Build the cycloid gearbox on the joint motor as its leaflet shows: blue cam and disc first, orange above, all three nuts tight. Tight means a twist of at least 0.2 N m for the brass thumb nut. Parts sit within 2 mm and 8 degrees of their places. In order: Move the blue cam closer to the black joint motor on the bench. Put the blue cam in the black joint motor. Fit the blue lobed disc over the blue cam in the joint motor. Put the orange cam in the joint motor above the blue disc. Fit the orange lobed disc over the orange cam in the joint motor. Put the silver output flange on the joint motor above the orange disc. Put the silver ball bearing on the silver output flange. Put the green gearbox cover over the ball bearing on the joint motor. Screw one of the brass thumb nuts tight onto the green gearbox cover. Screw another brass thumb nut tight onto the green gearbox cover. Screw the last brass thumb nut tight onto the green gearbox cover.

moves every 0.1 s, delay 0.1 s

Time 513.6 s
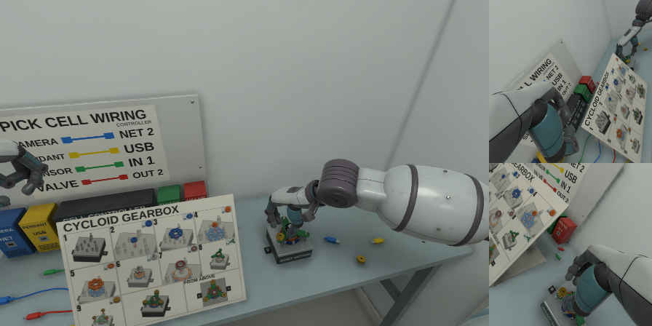C534 R534639372499600500436500577034t521531653i533586654m509586654e656574302 L391584339500600500459500409008t524462633i526421636m509446593e340541210

R531498500
R532499500e505407501
R538502501e498412496
R545504502e497423491
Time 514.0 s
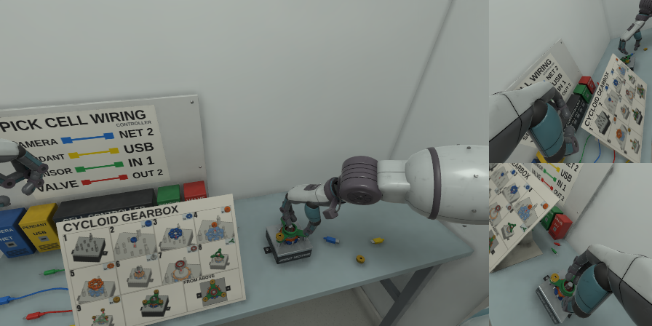C534 R546639372500600500436500577037t521529653i533586654m509586654e659539302 L391584339500600500459500409008t524462633i526421636m509446593e340541210

R552506501e494432488
R557505499e491437487
R560506498e490446487
R559507497e489455490
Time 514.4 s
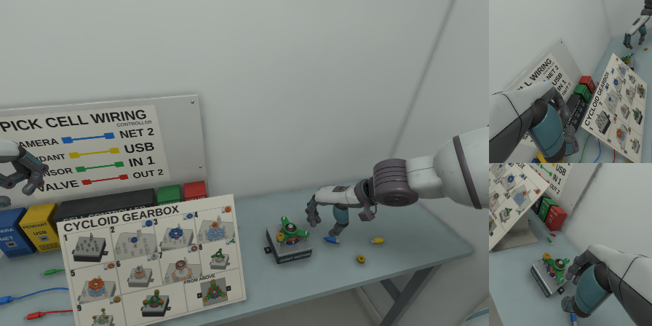C534 R568641372499600500436499577037t521529653i533586654m509586654e656514296 L391585339500600500459500409008t524462633i526421636m509446593e340541210

R558513498e488467497
R557517499
R546523499
R532527499500500499500
